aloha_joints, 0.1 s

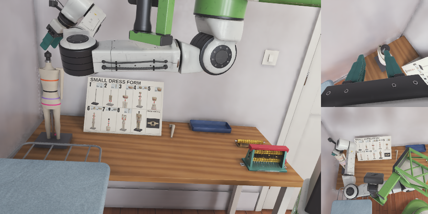R joints -50 83 76 107 130 91 -68, 976 99 479, 61 19 -77, 31 -95 0, 46. Torso joints 461. Base. Camera 48 711 683, 48 -79 -38, -82 -56 10
[-0.878, 1.457, 1.329, 1.871, 2.269, 1.595, -1.188, 0.48, 0.461, 0.000, 0.000, 0.000]

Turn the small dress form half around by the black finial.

[-0.761, 1.503, 1.307, 1.723, 2.198, 1.760, -1.375, 0.48, 0.461, 0.000, 0.000, 0.000]
